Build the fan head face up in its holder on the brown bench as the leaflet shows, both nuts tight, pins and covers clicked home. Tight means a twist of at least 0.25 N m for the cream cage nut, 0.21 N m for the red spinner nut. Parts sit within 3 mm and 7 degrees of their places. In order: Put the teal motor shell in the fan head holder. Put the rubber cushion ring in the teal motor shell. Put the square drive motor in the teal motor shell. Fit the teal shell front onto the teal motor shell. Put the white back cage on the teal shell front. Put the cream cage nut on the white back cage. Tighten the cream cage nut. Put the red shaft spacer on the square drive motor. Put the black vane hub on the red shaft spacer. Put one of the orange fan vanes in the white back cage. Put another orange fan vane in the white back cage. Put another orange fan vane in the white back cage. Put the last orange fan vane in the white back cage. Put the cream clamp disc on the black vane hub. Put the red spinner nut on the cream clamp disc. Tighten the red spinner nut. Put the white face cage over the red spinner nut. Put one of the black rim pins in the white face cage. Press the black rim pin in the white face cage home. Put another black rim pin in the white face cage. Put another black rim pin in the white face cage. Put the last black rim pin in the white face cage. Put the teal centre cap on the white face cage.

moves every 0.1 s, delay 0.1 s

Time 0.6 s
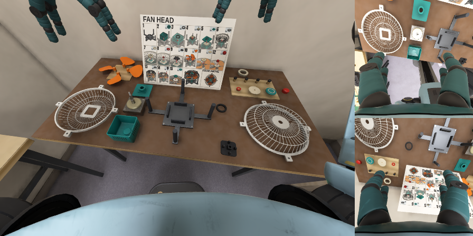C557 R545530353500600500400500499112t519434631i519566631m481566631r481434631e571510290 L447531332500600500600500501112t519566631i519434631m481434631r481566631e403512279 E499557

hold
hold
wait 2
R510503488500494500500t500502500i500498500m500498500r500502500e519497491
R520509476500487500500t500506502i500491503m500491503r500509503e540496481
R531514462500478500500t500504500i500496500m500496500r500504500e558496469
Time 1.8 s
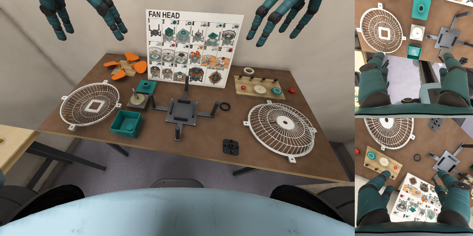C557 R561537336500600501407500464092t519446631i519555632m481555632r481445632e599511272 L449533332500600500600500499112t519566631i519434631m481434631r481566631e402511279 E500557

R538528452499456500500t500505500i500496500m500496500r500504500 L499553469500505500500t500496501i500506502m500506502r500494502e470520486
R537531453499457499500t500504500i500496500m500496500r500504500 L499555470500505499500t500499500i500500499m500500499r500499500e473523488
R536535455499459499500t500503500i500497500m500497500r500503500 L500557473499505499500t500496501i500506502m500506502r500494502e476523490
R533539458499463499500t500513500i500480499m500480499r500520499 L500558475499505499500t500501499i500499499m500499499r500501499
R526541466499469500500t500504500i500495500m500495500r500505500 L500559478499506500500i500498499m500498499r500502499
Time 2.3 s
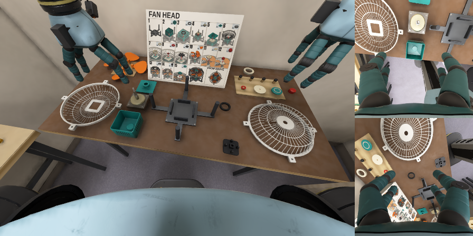C557 R578550314500600501450501413072t519456631i519545632m481545632r481455632e618527256 L449556319500600501600500492109t519563632i519437632m481438632r481562632e390519273 E500557

R519540475499475500500t500498500i500501500m500501500r500499500 L499560481500505500500i500497499m500497499
R510528486499484499500t500494500 L499561486500505500500
R504514493499492499500 L499559489500504499500e491520499
L499551493e495515501
L499540495500502499500
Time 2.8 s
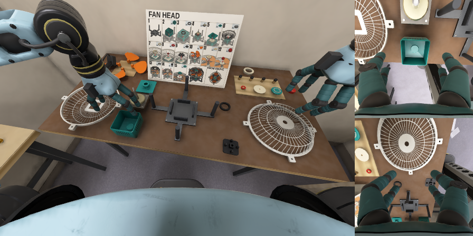C557 R586565305500600501482501402068t519458631i519541632m481541632r481459632e624542247 L449582312499600500599501484112t519564631i519436631m481436631r481564631e383529272 E500557

L500524497
L500511498
hold
L499500499
hold
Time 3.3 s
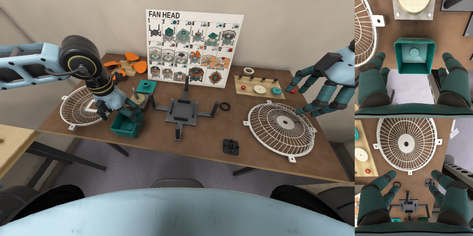C557 R586565305500600500482500402068t519457631i519542632m481542632r481458632e624542247 L449593311500600500598500483112t519564631i519436631m481436631r481564631e383532272 E500557

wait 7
R500499498
hold
hold
hold
hold
hold
hold
L500508497
L501517495500500501500
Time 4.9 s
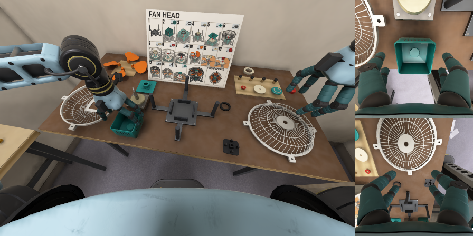C557 R586565304500600500482500402068t519457631i519542632m481542632r481458632e624542246 L449593311500600500598500483112t519564631i519436631m481436631r481564631e383532272 E500557

L502524495
L501523497t500494500i500506500m500506500r500495500
L500517499t500488500i500512500m500512500r500488500
Lt500488500
L499504499t500490500i500511500m500511500r500489500
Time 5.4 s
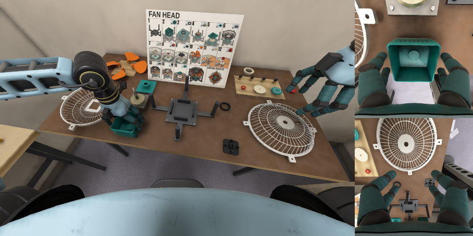C557 R586565304500600500482500402068t519457631i519542632m481542632r481458632e624542246 L449601310499600500598501483102t519558631i519441632m481441632r481559632e383534274 E500557

Lt500495501i500507501m500507501r500494501
Lt500482500i500527500m500527500r500474500
L500499499t500468497i500548493m500548493r500453493
Lt500461494i500557486m500557486r500444486
L500497499t500464495i500554488m500554488r500448488
L500492499t500469497i500548492m500548492r500454492
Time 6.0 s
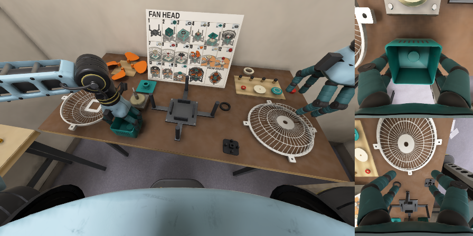C557 R586565304500600500482500402068t519457631i519542632m481542632r481458632e624542246 L449602310499600500598501483083t519549631i519449632m481450632r481549632e383535274 E500557

L500485499t500472498i500543494m500543494r500459494
L499479499t500475499i500539496m500539496r500463496
L499476499t500477499i500537497m500537497r500465497
L500481499t500478499i500535497m500535497r500467497
Li500534498m500534498r500468498
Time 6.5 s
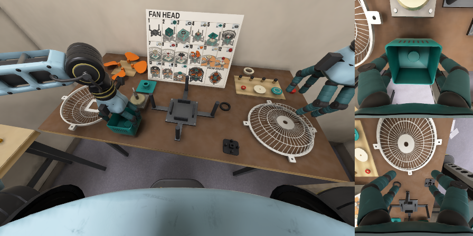C557 R586565304500600500482500402068t519457631i519542632m481542632r481458632e624542246 L449595310499600500598501483084t519549631i519449632m481449632r481549632e383533273 E500557

Lt500479500i500533498m500533498r500469498
hold
hold
L510497493e506492505
L523494489i500534498r500468498e514486513
L541491492e527479526
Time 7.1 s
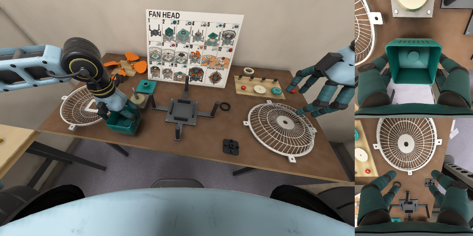C557 R586564304500600500482500402068t519457631i519542632m481542632r481458632e624542246 L450593309499600500598501483084t519549631i519449632m481449632r481549632e383532273 E500557

L553491500e540478536
L559492509e549479540
R500500500 L561493515t500478500m500534498e553483539
L560494518e555488535
L559495520e556493531
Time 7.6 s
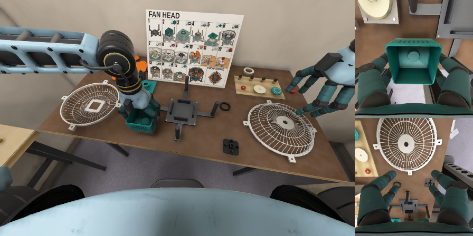C557 R586565304500600500482500402068t519457631i519542632m481542632r481458632e624542246 L470590310498600500598502483084t519549631i519449632m481449632r481550632e399523286 E500557

L558496524500500499500e557497527
L557497527t500477499i500535497m500535497r500467497
L555500531
L550503533
L537509529
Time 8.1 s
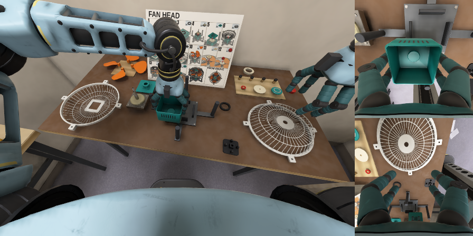C557 R586565304500600500482500402068t519457631i519542632m481542632r481458632e624542246 L493588319498600499598502483084t519549631i519449632m481449632r481550632e424522298 E500557

L523513523t500478500i500534498m500534498r500468498
L510511513
hold
hold
hold
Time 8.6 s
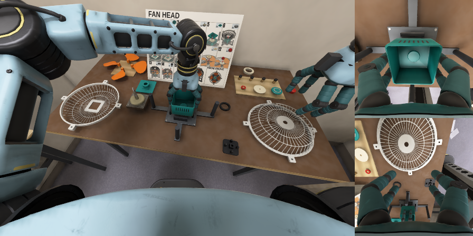C557 R586565304500600500482500402068t519457631i519542632m481542632r481458632e624542246 L506592329499600499598501483084t519549631i519449632m481449632r481550632e436526301 E500557

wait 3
L499500499
hold
hold
L497500499500501499500
L495500499
L495501499
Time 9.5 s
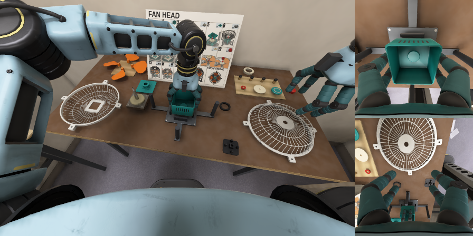C557 R586565304500600500482500402068t519457631i519542632m481542632r481458632e624542246 L506593329499600499598501482084t519549631i519449632m481449632r481550632e435526301 E500557

L497502499
L498504499
L499506499
L499509499
L499512499
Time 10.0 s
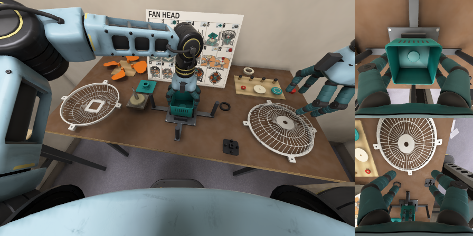C557 R586565304500600500482500402068t519457631i519542632m481542632r481458632e624542246 L505594329500600499598500482084t519549631i519449632m481449632r481550632e434527302 E500557

L499513499
L499513499
hold
L499504499
hold
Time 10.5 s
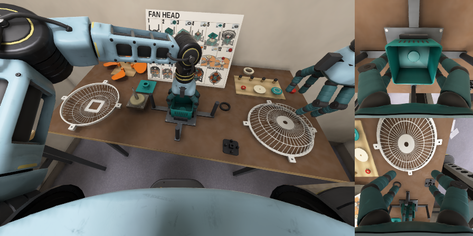C557 R586565304500600500482500402068t519457631i519542632m481542632r481458632e624542246 L505599330500600499598500482084t519549631i519449632m481449632r481550632e434529303 E500557

hold
Lt500489501i500518501m500518501r500483501
Lt499500500i500501500m500501500r500501500
L499499499t500502500i500498500m500498500r500502500
Lt500504500i500496500m500496500r500504500
Lt500511500i500490500m500490500r500510500
Lt500511500i500489500m500489500r500511500
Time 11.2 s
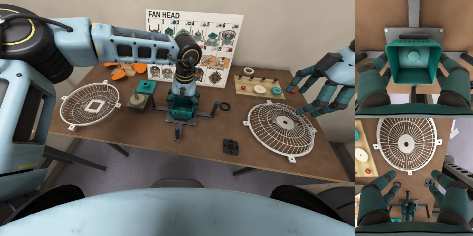C557 R586565304500600500482500402068t519457631i519542632m481542632r481458632e624542246 L505600330500600499598500482090t518552631i519447631m481447631r481553632e435529303 E500557

Lt500507500i500494500m500494500r500506500
Lt500501500r500502499
hold
L499499499
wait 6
L498484498500503500500i500501499m500501499
L495467498500507500500t500497500i500504499m500504499r500497500
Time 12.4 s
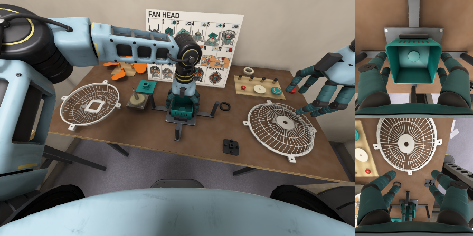C557 R586565304500600500482500402068t519457631i519542632m481542632r481458632e624542246 L505600330500600499598500482107t518561631i519438632m481438632r481561631e434529303 E500557

L489449497500512500500t500492502i500511503m500511503r500487503e490479491
L483442495500516500500t500496500i500504500m500504500r500495500
L474442492500520500500t500499500i500503500m500503500r500497500
L466446490500522500500t500490501i500517501m500517501r500485501
L458453489500523500500t500497499i500501499m500501499r500498499
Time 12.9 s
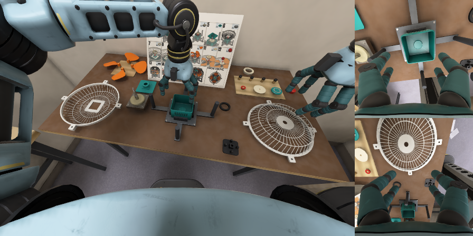C557 R586565304500600500482500402068t519457631i519542632m481542632r481458632e624542246 L498579328500600500592500462095t518556632i519445632m481445632r481554632e429522299 E500557

L454459488499523500500t500498499i500502499m500501499r500498499
L451466487499523501500t500499498i500498498m500498498r500502498
L450472486499523501500t500494500i500509500m500509500r500491500e461498481
L448478486499523501500t500480500i500530498m500530498r500470498e460501479
L448482486499523501500t500494500i500504500m500504500r500496500
